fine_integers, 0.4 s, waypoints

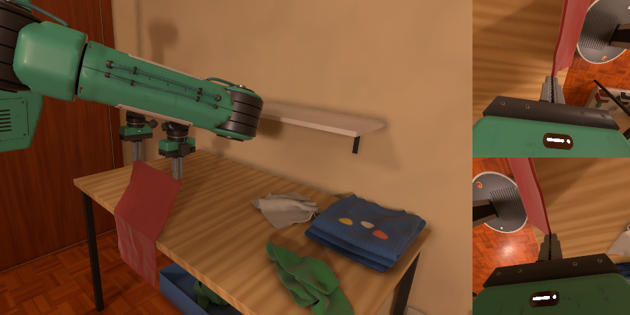R 529 -54 197, -2 0 -100, 100 0 -2, 2. L 521 191 196, -4 0 -100, -100 0 4, 3. Base. Camera -39 -848 584, 69 65 -32, 69 -72 4
52918,-5434,19714,-22121,-22106,302,246,52064,19085,19563,22039,-21990,-522,253,0,0,0

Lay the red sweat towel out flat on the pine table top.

64362,-5508,7886,-22267,-22251,34,0,63467,19112,7750,22221,-22168,-257,224,-21,1,0
